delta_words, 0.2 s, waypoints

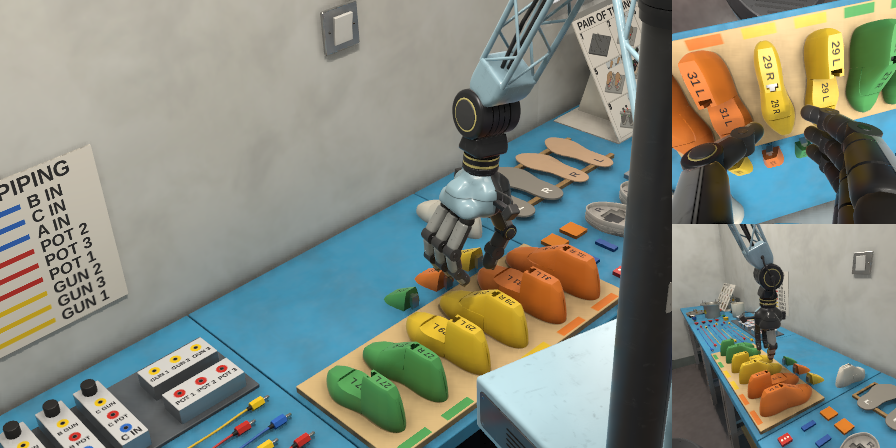R 149 940 1357, -12 99 -8, -90 -14 -42, 55, tips 0 -40 176, 30 30 179, 0 38 178, -30 44 178. Camera 1067, -5 53 85, 100 9 0

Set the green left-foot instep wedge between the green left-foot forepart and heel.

R left 42 down 4 away 26 tipaway 1 tipright 1 close 1t500501500i500500500m500500500r500500500
